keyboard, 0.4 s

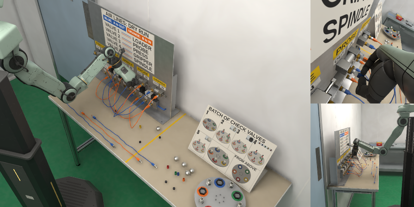R -150 1275 1480, 10 97 20, 74 7 -67, 0, tips 22 42 129, 24 67 132, 9 54 76, -13 52 68. Base. Camera 1464, 0 70 71, 100 0 0

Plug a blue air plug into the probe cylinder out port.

> d5 r1 w7
